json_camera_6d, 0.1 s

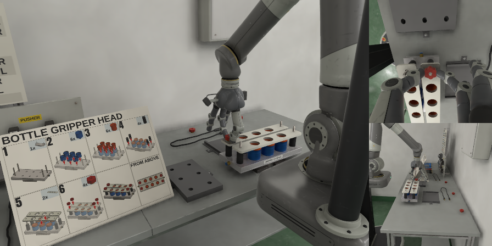R 160 41 984, 4 93 36, -37 -31 87, 25, tips 0 -25 176, 30 99 175, 0 23 178, -30 95 176. Base. Camera 524, -4 -93 -36
{"arm": {"position": [0.160, 0.041, 0.984], "rotation": [-0.926, 0.169, -0.337, -0.375, -0.315, 0.872], "gripper": 0.025, "thumb": [0.000, -0.025, 0.176], "index": [0.030, 0.099, 0.175], "middle": [0.000, 0.023, 0.178], "ring": [-0.030, 0.095, 0.176]}, "base": [0.000, 0.000, 0.000]}

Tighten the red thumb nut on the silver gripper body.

{"arm": {"position": [0.160, 0.040, 0.982], "rotation": [-0.927, 0.168, -0.336, -0.373, -0.318, 0.871], "gripper": 0.010, "thumb": [0.000, -0.013, 0.171], "index": [0.030, 0.099, 0.175], "middle": [0.000, 0.003, 0.170], "ring": [-0.030, 0.095, 0.176]}, "base": [0.000, 0.000, 0.000]}
